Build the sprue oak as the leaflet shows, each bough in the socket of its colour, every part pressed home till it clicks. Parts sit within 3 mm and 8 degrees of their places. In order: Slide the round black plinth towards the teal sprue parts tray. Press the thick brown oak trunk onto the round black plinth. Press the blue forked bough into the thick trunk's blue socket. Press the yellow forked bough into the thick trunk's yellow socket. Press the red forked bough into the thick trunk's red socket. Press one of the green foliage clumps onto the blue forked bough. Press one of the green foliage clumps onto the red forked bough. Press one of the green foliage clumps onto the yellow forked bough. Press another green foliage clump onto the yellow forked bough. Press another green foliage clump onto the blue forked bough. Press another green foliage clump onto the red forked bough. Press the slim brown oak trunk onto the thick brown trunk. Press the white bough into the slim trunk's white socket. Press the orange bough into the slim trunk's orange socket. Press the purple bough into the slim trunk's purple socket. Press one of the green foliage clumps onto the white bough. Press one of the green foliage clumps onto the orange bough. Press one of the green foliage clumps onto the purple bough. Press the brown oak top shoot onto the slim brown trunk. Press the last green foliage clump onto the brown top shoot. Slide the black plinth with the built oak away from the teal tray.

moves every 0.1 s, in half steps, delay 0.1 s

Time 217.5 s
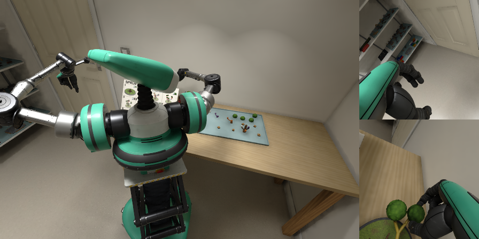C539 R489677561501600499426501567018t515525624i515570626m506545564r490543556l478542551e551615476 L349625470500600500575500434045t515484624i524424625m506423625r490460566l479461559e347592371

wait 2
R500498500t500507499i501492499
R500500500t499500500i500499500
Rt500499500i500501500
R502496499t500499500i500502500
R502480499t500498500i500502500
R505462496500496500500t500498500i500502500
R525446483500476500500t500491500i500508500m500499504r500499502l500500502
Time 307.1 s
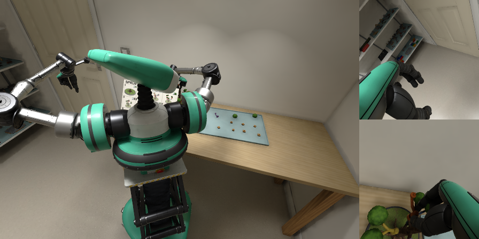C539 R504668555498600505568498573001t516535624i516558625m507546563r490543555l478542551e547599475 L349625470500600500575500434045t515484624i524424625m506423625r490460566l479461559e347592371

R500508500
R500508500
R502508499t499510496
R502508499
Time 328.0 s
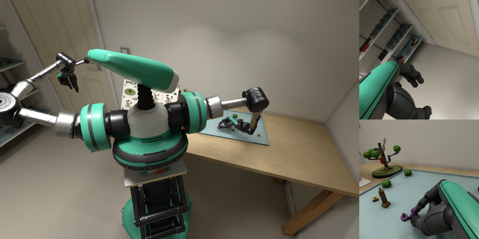C539 R580700481425565515498476597001t515536624i516559626m506544567r490542559l479540554e593606420 L349625470500600500575500434045t515484624i524424625m506423625r490460566l479461559e347592371

R500500500
hold
hold
hold
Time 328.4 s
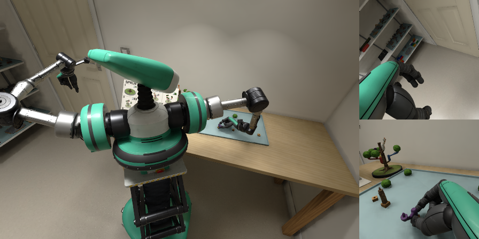C539 R580701481425565515498476597001t515536624i516559626m506544567r490542559l479540554e593606420 L349625470500600500575500434045t515484624i524424625m506423625r490460566l479461559e347592371

hold
Rt500506499m500500501r500500501l500500501
hold
hold
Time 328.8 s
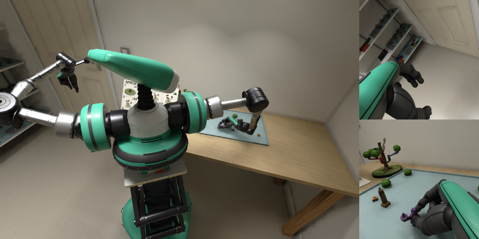C539 R580701481425565515498476597001t515536625i516559626m506544567r490542560l478540554e593606420 L349625470500600500575500434045t515484624i524424625m506423625r490460566l479461559e347592371

R501498502
R501500502
R500502500
R500504500
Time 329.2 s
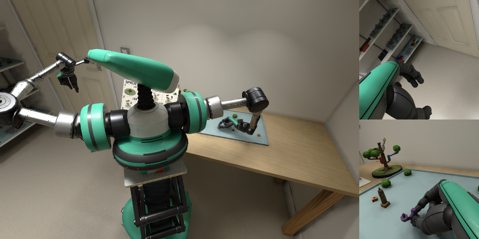C539 R580701481425565515498476597001t515536625i516559626m506544567r490542560l478540555e593606420 L349625470500600500575500434045t515484624i524424625m506423625r490460566l479461559e347592371

R500504500
hold
hold
hold
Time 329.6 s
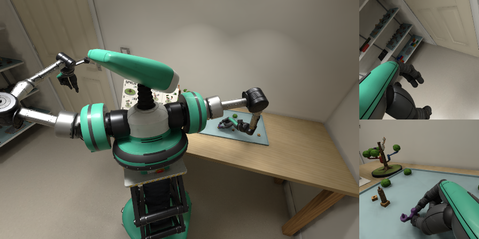C539 R580701481425565515498476597001t515536625i516559626m506544567r490542560l478540555e593607421 L349625470500600500575500434045t515484624i524424625m506423625r490460566l479461559e347592371

Rt500503499i500497499
Rt501500500i500499500
Rt500499500i500501500
Rt500498500i500502500
Rt500498500i500502500
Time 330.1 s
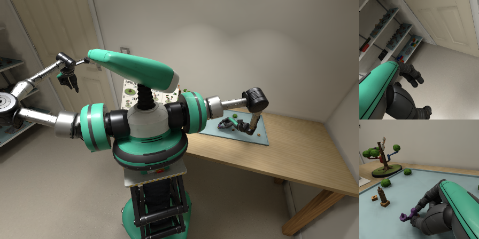C539 R580701481425565515498476597002t515535625i516560626m506544568r490542560l478540555e593607421 L349625470500600500575500434045t515484624i524424625m506423625r490460566l479461559e347592371

Rt500497500i500503500
Rt500493500i499506500m500500502r500500502l500500502
Ri499505500l501499503
Rm500501503r500500502
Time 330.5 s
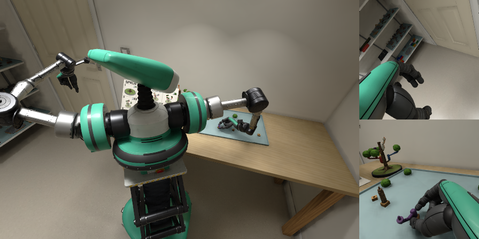C539 R580701481425565515498476597008t515531625i516564626m506544568r490542561l478540555e593607421 L349625470500600500575500434045t515484624i524424625m506423625r490460566l479461559e347592371

Rm500500502r500500502l501499503
Ri500500499m500500502r500500502l500500502
Rm500500502r500500502
Rm500500502l500500501
Rm500500502r500499501
R512500499r500499501
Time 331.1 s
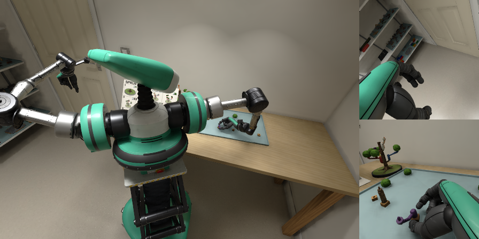C539 R580701481425565515498476597013t515527625i515567625m506544573r490541565l479539559e593607421 L349625470500600500575500434045t515484624i524424625m506423625r490460566l479461559e347592371

R529498495
R554498488
R582498485
R582498482499514498500
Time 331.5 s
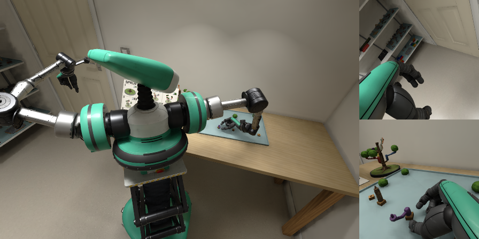C539 R586701480425565515498476597013t515527625i515567625m506544574r490541566l479539560e593608421 L349625470500600500575500434045t515484624i524424625m506423625r490460566l479461559e347592371

R558496483499540493500
R530492487496562488500
R507484489495572486500
R495480494492574486500e485426423
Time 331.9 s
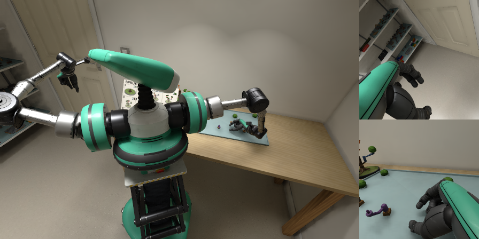C539 R599700478436569535526477594013t515527625i515567625m506544574r490540566l479539560e592600416 L349625470499600500575500434045t515484624i524424625m506423625r490460566l479461559e347592371

R486480495490574487500
R483482498488568491500e482462412
R482484499488562494500
R481486502489558496500e488476481
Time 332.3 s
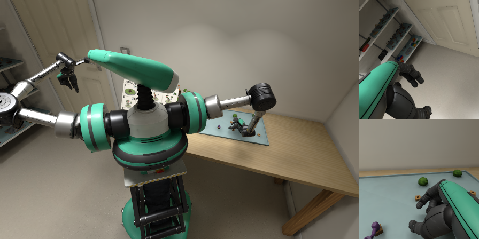C539 R598696478465576555567479571013t515527625i515567625m506544574r490540566l479539560e589591399 L349625470500600500575500434045t515484624i524424625m506423625r490460566l479461559e347592371

R481488502489560496500e490468536
R484490502486562495500e491466570
R485490504485566497500e491474580
R485490504486570498500e492486585
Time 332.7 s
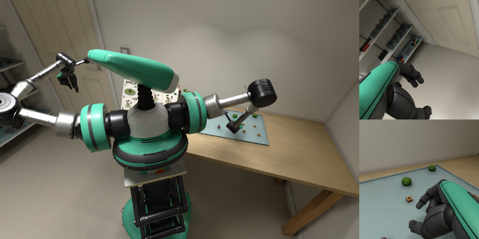C539 R595694478491581558591482539013t515527625i515567625m506544574r490540566l479539560e586585409 L349625470499600500575500434045t515484624i524424625m506423625r490460566l479461559e347592371

R485490504484574499500e489492590
R485488504484574502500e483496589
R485488507485574504500e484504581
R485488509486574505500e489512567
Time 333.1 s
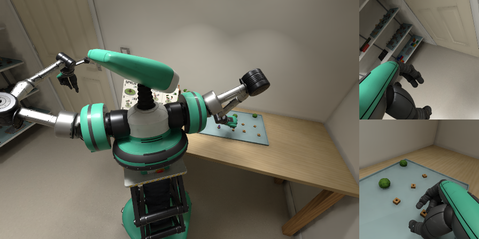C539 R593692478515586548599485497013t515527625i515567625m506544574r490540566l479539560e584583422 L349625470499600500575500434045t515484624i524424625m506423625r490460566l479461559e347592371

R486488508488574507500e491520557
R486488508489574509500e497526545
R487488510490574510500e509542531
R489488511491576512500e518556519
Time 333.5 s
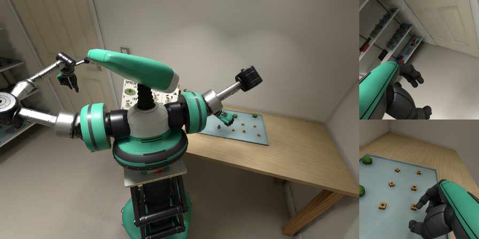C539 R589690479531592526583488445013t515527625i515567625m506544574r490540566l479539560e583588435 L349625470499600500575500434045t515484624i524424625m506423625r490460566l479461559e347592371

R490488510493576513500e520562512
R491490507495574514500e519564508
R489488506497574512500
R491488505498574514500
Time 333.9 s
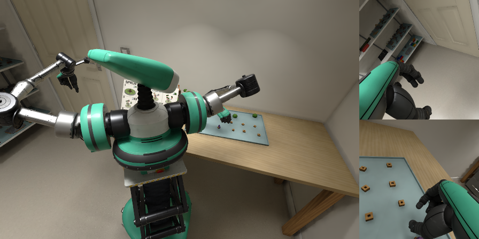C539 R587688480530595507551490414013t515527625i515567625m506544574r490540566l479539560e586597436 L349625470500600500575500434045t515484624i524424625m506423625r490460566l479461559e347592371

R491490505501572514500
R489490506503572513500
R488488504505572514500
R488488504505572514500
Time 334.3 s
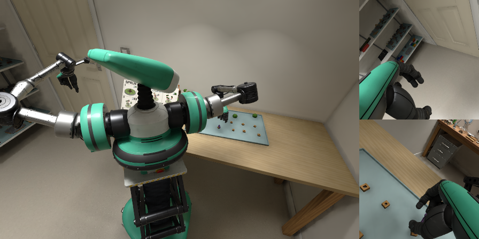C539 R584685480519598493495493400013t515527625i515567625m506544574r490540566l479539560e588607436 L349625470500600500575500434045t515484624i524424625m506423625r490460566l479461559e347592371

R488488504509572511500
R487492503510572513500
R487492503513572510500
R484496502512572509500
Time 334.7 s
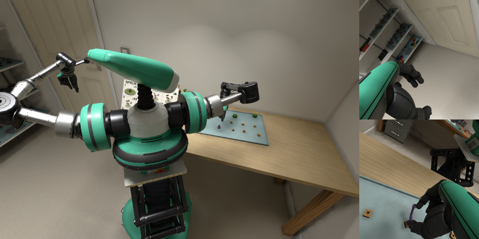C539 R581683481508599492453496412013t515527625i515567625m506544574r490540566l479539560e588604434 L349625470500600500575500434045t515484624i524424625m506423625r490460566l479461559e347592371

R486508501512566506500
R492524499511556504500
R498538497508536504500
R500544497
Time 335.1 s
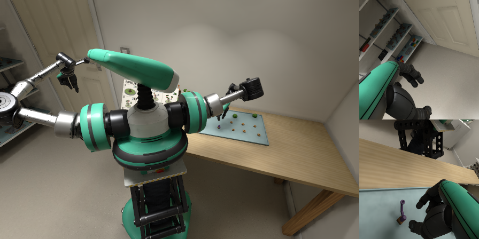C539 R578685482501600498418499443013t515527625i515567625m506544574r490540566l479539560e588597429 L349625470500600500575500434045t515484624i524424625m506423625r490460566l479461559e347592371

R500534500
hold
hold
hold
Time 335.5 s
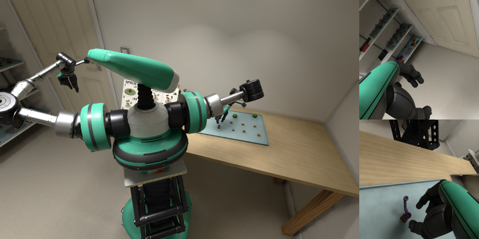C539 R578692482499600500415499448013t515527625i515567625m506544574r490540566l479539560e589599430 L349625470500600500575500434045t515484624i524424625m506423625r490460566l479461559e347592371

hold
R499504496509512498500t500499499i500501500
R499512493516524495500
R499520493516526495500t500499500
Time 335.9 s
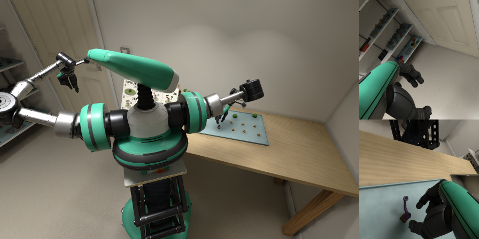C539 R578692482500600502413501450014t515527625i515567625m506544574r490540566l479539560e589598429 L349625470500600500575500434045t515484624i524424625m506423625r490460566l479461559e347592371

R499526493512518499500e504500479
R499528496e507516487
R500526500503502500500
R500518500
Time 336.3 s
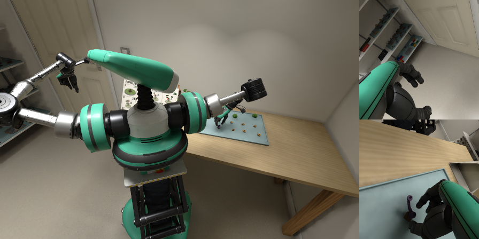C539 R577697481503599510407506463015t515526625i515568625m506544574r490540566l479539560e589596425 L349626470500600500575500434045t515484624i524424625m506423625r490460566l479461559e347592371

R500510500
hold
R500500500
hold
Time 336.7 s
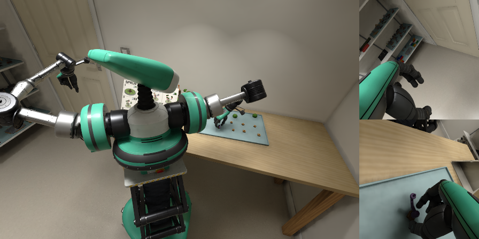C539 R578700481503599510407507463015t515526625i515568625m506544574r490540566l479539560e590598425 L349625470500600500575500434045t515484624i524424625m506423625r490460566l479461559e347592371

hold
R498502501t500506500i500497501
R498504501
Rt500506500i500495500
R500500500t500505500i500493500
Rt500505500i500493500
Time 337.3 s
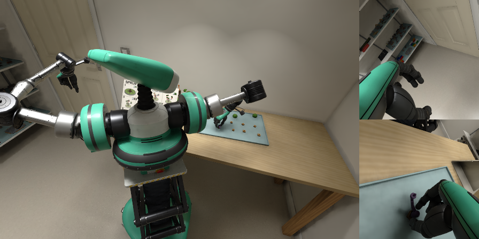C539 R577700481503599510407507463007t515532625i515564626m506544574r490540566l479539560e590598426 L349625470500600500575500434045t515484624i524424625m506423625r490460566l479461559e347592371

Rt500505500i501493500
Rt500500499i501493500
Rt501505498i501494498
Rt501510497i501490496m500500498r500500498l500500498
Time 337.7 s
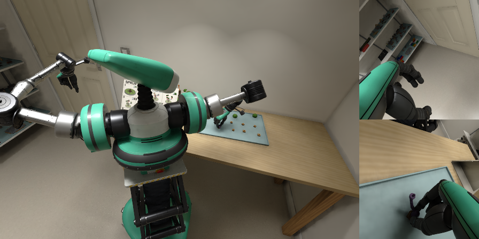C539 R577700481503599510407507463002t515534625i516559627m506544574r490540566l479539560e590598426 L349625470500600500575500434045t515484624i524424625m506423625r490460566l479461559e347592371

Rt502514496i502489495m500500497r500500497l501500497
R500500500m500500497r500500497
Rm500500497r500500497l501501497
Rt501512496i502488496m500500497r500500497
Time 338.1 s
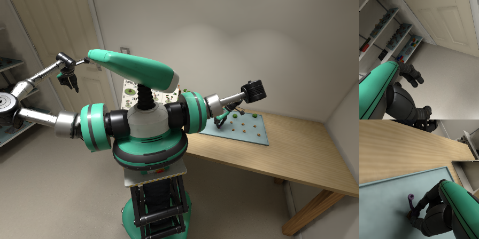C539 R577700481503599510407507463001t515535624i516558626m506544571r490540563l479539557e590598426 L349625470500600500575500434045t515484624i524424625m506423625r490460566l479461559e347592371

Rm500500497r500500497l500500498
Rm500500497r500500497l500500498
hold
R500488500m500500497r500501498l500501498
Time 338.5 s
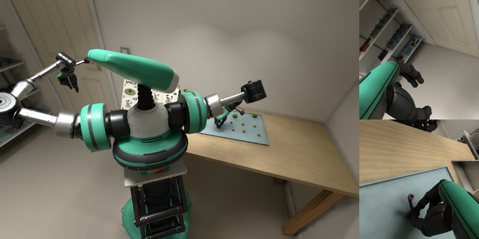C539 R577700481503599510407507463001t515535624i516558626m506544567r490540559l479540554e590598426 L349625470500600500575500434045t515484624i524424625m506423625r490460566l479461559e347592371

R500470500
R486452511500506500500t502511497m500500497r500501498l500501498
R462442529498514501500
R435440553496522501500
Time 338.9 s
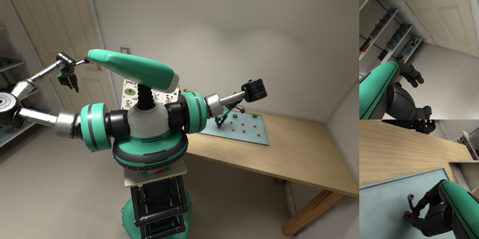C539 R576695482503599510407507464001t515535624i516558626m506544564r490541557l479541552e589595424 L349625470500600500575500434045t515484624i524424625m506423625r490460566l479461559e347592371

R414444569496528501500t502512496m500501499r499502499l500501499e496502518
R402450579496532501500e498514530
R397452583497534502500e499522534
R398452584497536502500e499534538
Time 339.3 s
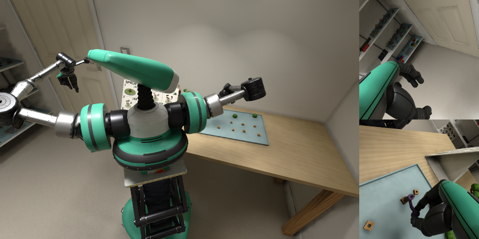C539 R558682497505600506401506484001t515535624i516558626m507545563r490543556l478542551e588597429 L349625470499600500575500434045t515484624i524424625m506423625r490460566l479461559e347592371

R400452583498536504500e502558539
R405456577498532504500e505600539
R420462567498530504500e499652538
R433468560498528504500e480668543
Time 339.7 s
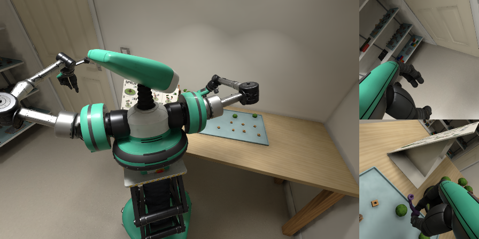C539 R538673512504600502400504508001t515535624i516558626m507545563r490543556l478542550e589617437 L349626470499600500575500434045t515484624i524424625m506423625r490460566l479461559e347592371

R426464565500530503500e452644562
R414460575498532501500
R400456583497534502500
R392458586498534504500
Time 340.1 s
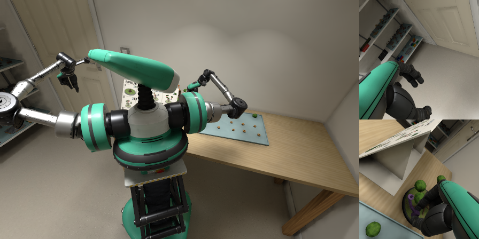C539 R525667524502600500404502526001t515535624i516558626m507545563r490543556l478542550e581637447 L350625470499600500575500434045t515484624i524424625m506423625r490460566l479461559e347592371

R399470581500530503500t503511497
R413488570501526502500
R437510549501518502500
R465530527503512500500
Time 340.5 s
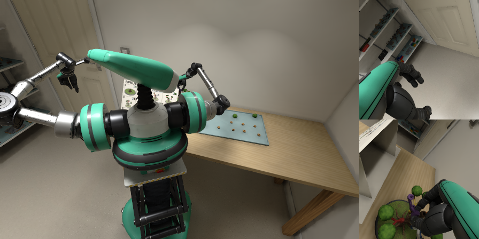C539 R503661542499600497412501548001t516535624i516558626m507545563r490543556l478542550e561643466 L349626470499600500575500434045t515484624i524424625m506423625r490460566l479461559e347592371

R487532510
R497520502
hold
hold
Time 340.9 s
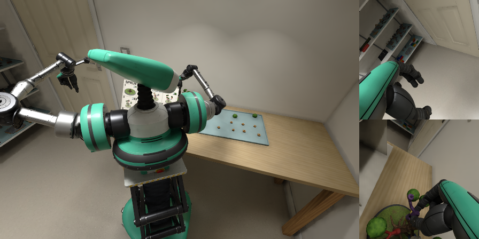C539 R500665544499600498414500551001t516535624i516558626m507545563r490543556l478542550e560645466 L349625470499600500575500434045t515484624i524424625m506423625r490460566l479461559e347592371

hold
R500502500501504502500
R501504502504508505500
R503508500505506504500
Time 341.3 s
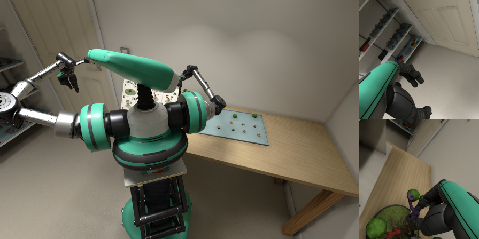C539 R499666544498600499415499553001t516535624i516558626m507545563r490543556l478542550e560645465 L349626470500600500575500434045t515484624i524424625m506423625r490460566l479461559e347592371

R502508499504504502500
R499508498
R500508500
R500506500
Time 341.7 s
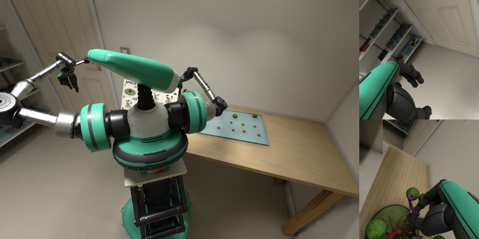C539 R500668544497600501416497555001t516535624i516558626m507545563r490543556l478542550e562646463 L349625470500600500575500434045t515484624i524424625m506423625r490460566l479461559e347592371

hold
R500500500
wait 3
R500502500
R500504500500498500500
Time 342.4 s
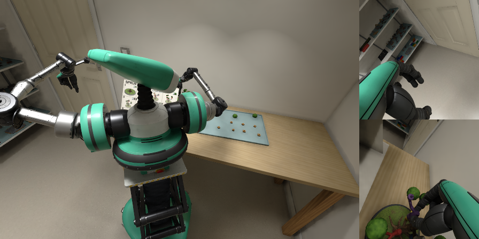C539 R500668544497600501416497555001t516535624i516558626m507545563r490543556l478542550e562646463 L349625470500600500575500434045t515484624i524424625m506423625r490460566l479461559e347592371

R502508499
R502508499
R500508500
R500508500
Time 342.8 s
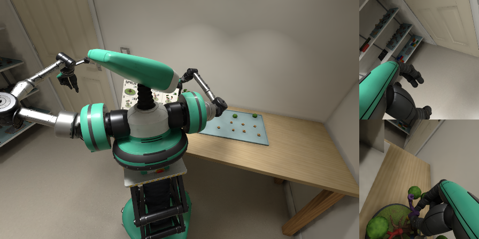C539 R500670544497600501416497554001t516535624i516558626m507545563r490543556l478542550e562647463 L349625470500600500575500434045t515484624i524424625m506423625r490460566l479461559e347592371

R500510500
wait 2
R500502500
R500500500
R500500500
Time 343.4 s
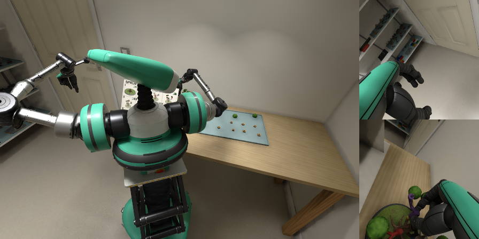C539 R500670544497600501416497554001t516535624i516558626m507545563r490543556l478542550e562647463 L349625470500600500575500434045t515484624i524424625m506423625r490460566l479461559e347592371

hold
hold
R502498499
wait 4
R500498500
R500496500
hold
hold
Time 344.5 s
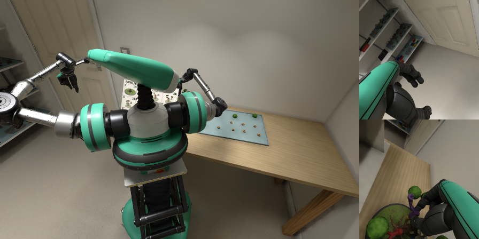C539 R500670544497600501416497554002t516535624i516558626m507545563r490543556l478542550e562647463 L349625470500600500575500434045t515484624i524424625m506423625r490460566l479461559e347592371

hold
R499498498t501506498i501494498
Rt500501500i500500501
Rt500499500i500501500
R500496500t500498500i500501499
R500482500t500498500i500502499
R504460499498504501500t500498500i499503500
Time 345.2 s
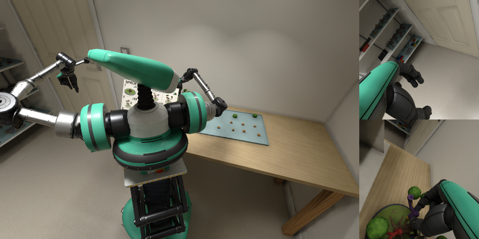C539 R500669544497600501416497554005t516532625i516560626m507545563r490543556l478542550e562646463 L349625470500600500575500434045t515484624i524424625m506423625r490460566l479461559e347592371

R525436496497518502500t500493500i499508500m500498503r500498504l500498503
R552424492497534502500t500488500i499512500m500499504r500499504l500499503
R591440483495548504500t500484500i500515500m500499507r500498507l501498506
R623470475494558505500t500487500i500513500r500500504l501499503e587460430
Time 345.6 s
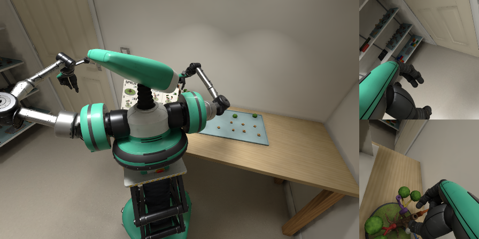C539 R510656543495600500429497571022t516521625i515573626m507544567r490541560l478540554e568641460 L349626470500600500575500434045t515484624i524424625m506423625r490460566l479461559e347592371

R640498475493562508500m500500506r500501503e597446409
R638510476493562508500i500503499m500500505r500500502l500500502
R620518478495556506500r500500502
R599516481496550505500e550356421
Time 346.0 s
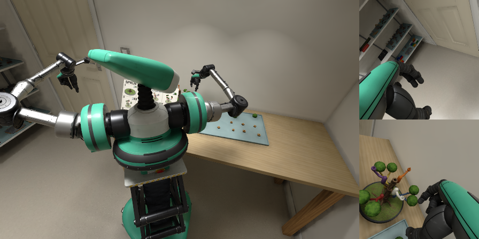C539 R537657538489599499466497594034t516513625i515580625m507544574r490541564l478539558e587626441 L350625470500600500575500434045t515484624i524424625m506423625r490460566l479461559e347592371

R590518483498548504500r500499501l501500502e524344433
R609524481498556507500r500499501e505362441
R628532476499564508500e494394447
R639536473500570510500r500500501
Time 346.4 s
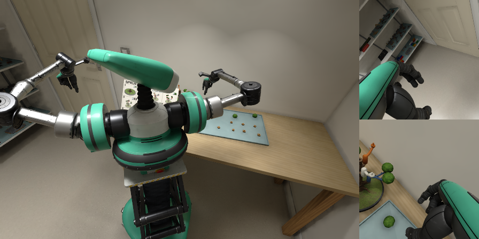C539 R555661535485599502498498600034t516513625i515580625m507544574r490541565l479539559e589603431 L349626470500600500575500434045t515484624i524424625m506423625r490460566l479461559e347592371

R639538473502572509500
R634538474502574509500
R632538474502572509500
R630538475503572508500
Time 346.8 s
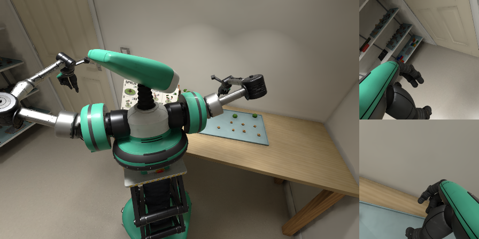C539 R583669530481598512548498588034t516513625i515580625m507544574r490541566l479539560e587591424 L349625470500600500575500434045t515484624i524424625m506423625r490460566l479461559e347592371

R631540476505572506500
R633542475506572505500
R633542475506570505500
R633540475507568502500
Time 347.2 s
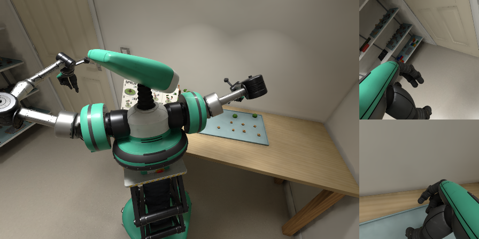C539 R614678524486596526587500549034t516513625i515580625m507544574r490541566l479539560e588593425 L349625470500600500575500434045t515484624i524424625m506423625r490460566l479461559e347592371

R633540475507568502500
R633540475507566499500
R628540476507562499500
R614540477507554499500
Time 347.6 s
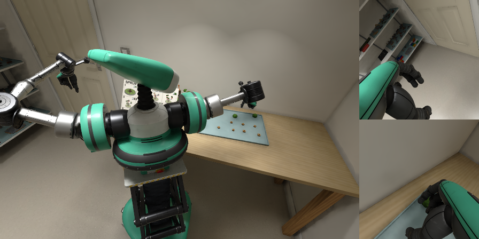C539 R638684520497594534599500510034t516513625i515580625m507544574r490541566l479539560e590600428 L349625470500600500575500434045t515484624i524424625m506423625r490460566l479461559e347592371

R594538480504546499500
R563538486502532499500
R535538490502520499500
R514526495502510499500
